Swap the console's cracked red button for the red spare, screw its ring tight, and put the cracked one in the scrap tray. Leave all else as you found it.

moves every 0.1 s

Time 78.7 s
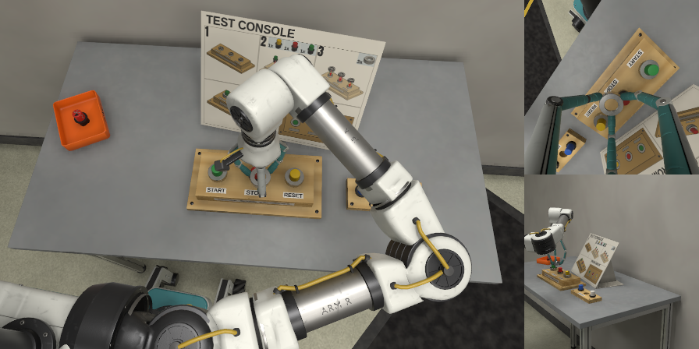C568 R498688325499600499487501599042t500473699i522513699m475515699e562643271

R491513524
R494516514
R497512506
R498507502
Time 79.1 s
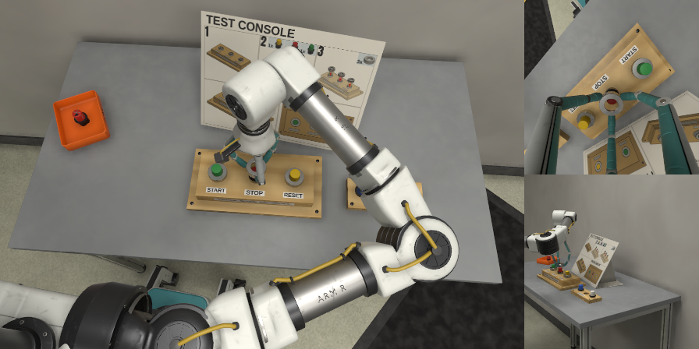C568 R496693332500600500478500598042t500473699i522513699m475515699e561644276

Ri483492495m518487494
hold
hold
hold
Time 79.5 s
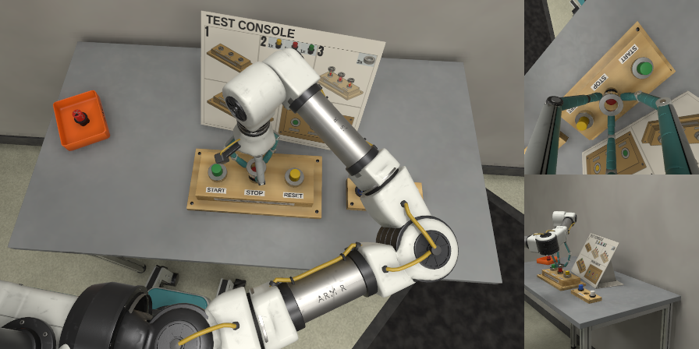C568 R496694332500600500478500598042t500473699i522513699m474514699e561645276

R498503499
R498507498
R498510498
R498511499500499500500e502500494
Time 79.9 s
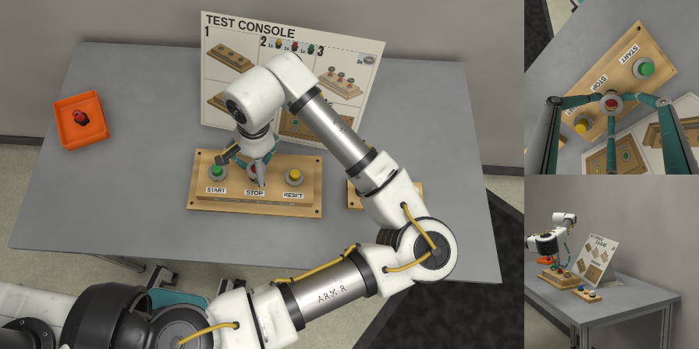C568 R496696332500600500478500598042t500473699i522513699m474514699e561645276

R498510499e502501494
R498509499
Ri485492496m519489494
R499503499
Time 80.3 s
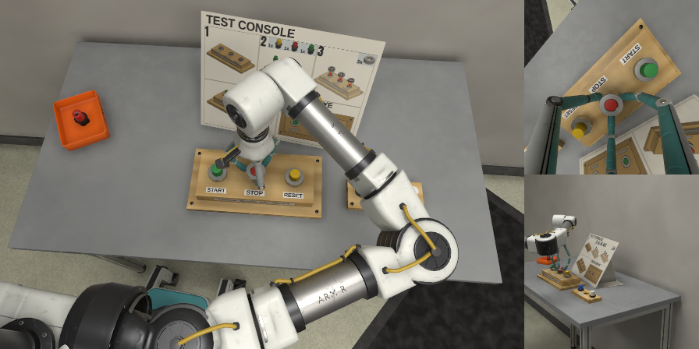C568 R496699332499600500477500597042t500473699i522513699m475514699e561646275

hold
hold
hold
R499502499
R499505499
